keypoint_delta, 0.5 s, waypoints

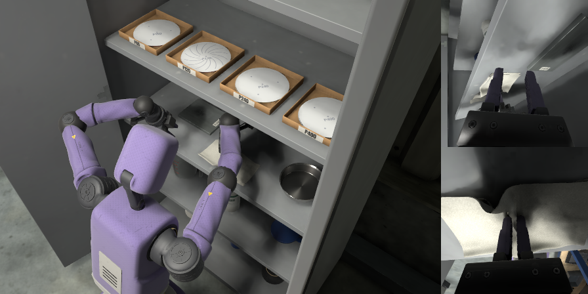R 30 1095 920, 3 100 4, 76 0 -64, 6. L -167 1032 987, 40 88 25, 22 -36 91, 30. Camera 1110, 0 75 66, 100 0 0

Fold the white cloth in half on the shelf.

R516447487455487536448498543 L500500500
